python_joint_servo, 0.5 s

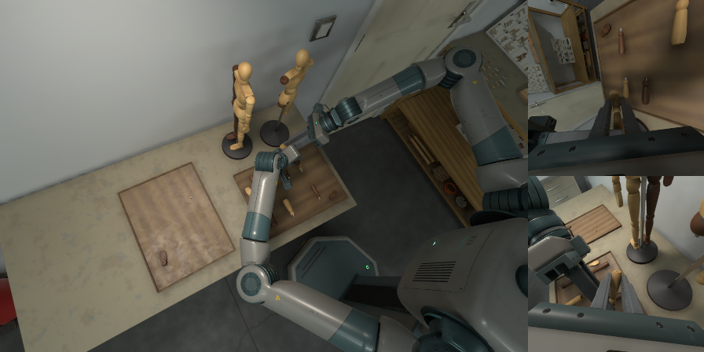R joints 100 38 -119 106 -97 23 40, 675 -69 152, 34 59 -74, 59 -74 -32, 22. L joints 62 20 -65 85 -88 70 -141, 622 -78 114, -12 -67 -73, 21 71 -68, 21. Torso joints 740. Base. Camera 530 405 1028, 14 -35 -93, -73 -66 14
right.servo_j([1.748, 0.670, -2.082, 1.845, -1.699, 0.410, 0.697])
right.gripper.move(0.022)
left.servo_j([1.085, 0.346, -1.127, 1.487, -1.536, 1.230, -2.455])
left.gripper.move(0.021)
torso.move(0.740)
base.move(0.000, 0.000, 0.000)

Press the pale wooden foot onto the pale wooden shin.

right.servo_j([1.748, 0.671, -2.085, 1.847, -1.690, 0.413, 0.690])
right.gripper.move(0.000)
left.servo_j([1.088, 0.345, -1.125, 1.481, -1.534, 1.233, -2.455])
